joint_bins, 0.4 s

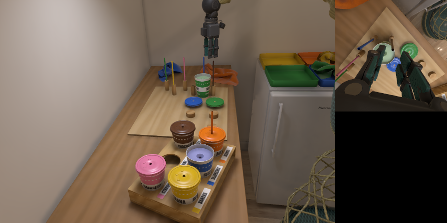R joints 154 50 17 113 -60 -64 3, 646 -408 1051, 0 1 -100, -47 88 1, 34. Torso joints 634. Camera 555 854 1438, 23 -84 -49, -97 -22 -8

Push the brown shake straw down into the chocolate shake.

127 128 127 128 127 130 128 77 128
